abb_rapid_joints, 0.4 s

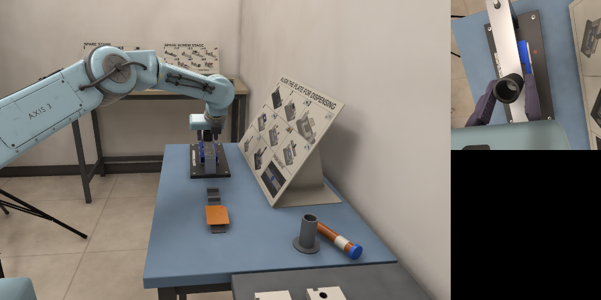R joints 31 68 -27 46 39 65 96, 691 -452 88, 51 1 -86, 1 -100 0, 42. Torso joints 544. Camera -252 -386 436, 92 -10 -39, -10 -99 2
MoveAbsJ [31.1,67.6,-27.4,46.3,38.7,64.5,96.2], vmax, fine, tool0;
g_MoveTo 41.7;
Set_torso [543.5];

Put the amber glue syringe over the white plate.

MoveAbsJ [32.9,65.0,-27.2,43.4,33.1,73.1,91.0], vmax, fine, tool0;
